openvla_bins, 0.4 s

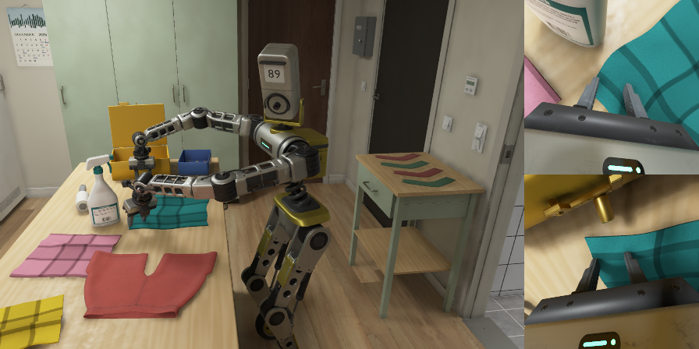R -548 36 1847, -1 93 37, 99 -5 15, 44. L -473 174 1499, -33 69 65, 72 -25 64, 44. Base. Camera 746, 1 -93 -37

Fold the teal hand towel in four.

128 129 128 128 128 128 102 128 130 129 128 128 128 102 128 128 128
